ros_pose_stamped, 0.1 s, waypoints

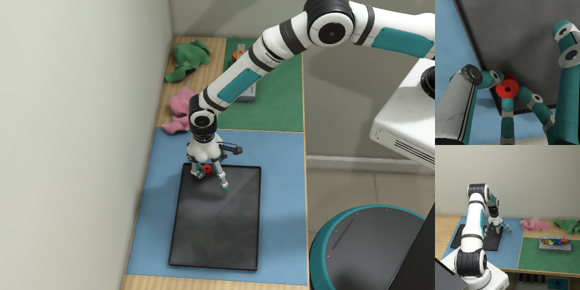R 553 395 34, 0 0 -100, 57 82 0, 26, tips 0 -22 146, 89 -29 145, 13 17 146, -12 16 147, -90 -29 145. Camera -72 1106 1307, 40 -49 -78, -80 -60 -3
pose: {position: {x: 0.5530, y: 0.3945, z: 0.0342}, orientation: {x: -0.301, y: -0.954, z: 0.000, w: 0.002}}
gripper: {position: 0.0260}
thumb: {thumb_x: 0.0000, thumb_y: -0.0218, thumb_z: 0.1463}
index: {index_x: 0.0889, index_y: -0.0290, index_z: 0.1446}
middle: {middle_x: 0.0128, middle_y: 0.0171, middle_z: 0.1463}
ring: {ring_x: -0.0116, ring_y: 0.0162, ring_z: 0.1471}
little: {little_x: -0.0905, little_y: -0.0291, little_z: 0.1446}

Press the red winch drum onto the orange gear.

pose: {position: {x: 0.5532, y: 0.3946, z: 0.0348}, orientation: {x: -0.295, y: -0.956, z: 0.000, w: 0.002}}
gripper: {position: 0.0111}
thumb: {thumb_x: 0.0000, thumb_y: -0.0139, thumb_z: 0.1426}
index: {index_x: 0.0890, index_y: -0.0291, index_z: 0.1445}
middle: {middle_x: 0.0086, middle_y: 0.0125, middle_z: 0.1433}
ring: {ring_x: -0.0073, ring_y: 0.0096, ring_z: 0.1435}
little: {little_x: -0.0902, little_y: -0.0289, little_z: 0.1448}
